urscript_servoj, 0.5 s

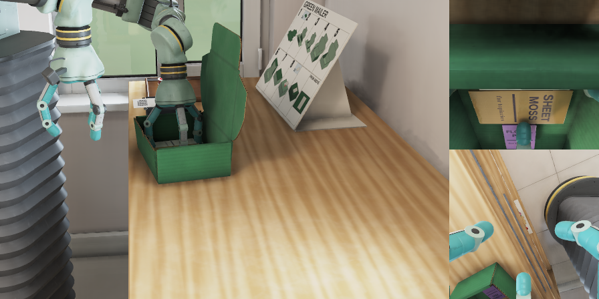R joints 110 48 -111 115 128 -94 -58, 444 -239 951, 0 0 -100, -87 50 0, 74, tips 0 -45 147, 39 23 146, -39 22 147. L joints 70 33 -83 102 -138 94 103, 500 109 804, 9 -15 -98, 45 89 -9, 95, tips 0 62 146, 53 -31 147, -37 -22 146. Torso joints 333. Base. Camera 1042 -1345 1355, -27 90 -34, 96 28 0
servoj([1.9205, 0.8444, -1.9441, 2.0145, 2.2266, -1.6443, -1.0146]) # right
rq_move(123) # right
set_thumb([0.000, -0.045, 0.147]) # right
set_index([0.039, 0.023, 0.146]) # right
set_middle([-0.039, 0.022, 0.147]) # right
servoj([1.2241, 0.5822, -1.4569, 1.7880, -2.4003, 1.6465, 1.8055]) # left
rq_move(84) # left
set_thumb([0.000, 0.062, 0.146]) # left
set_index([0.053, -0.031, 0.147]) # left
set_middle([-0.037, -0.022, 0.146]) # left
set_torso([0.333])
set_base([0.000, 0.000, 0.0000])

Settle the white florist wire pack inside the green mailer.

rq_move(122) # right
set_index([0.038, 0.023, 0.146]) # right
set_middle([-0.040, 0.022, 0.147]) # right
servoj([1.2226, 0.5811, -1.4581, 1.7878, -2.4035, 1.6456, 1.8080]) # left
rq_move(34) # left
set_thumb([0.000, 0.068, 0.146]) # left
set_index([0.065, -0.037, 0.147]) # left
set_middle([-0.058, -0.034, 0.146]) # left
set_base([0.000, 0.000, -0.0001])
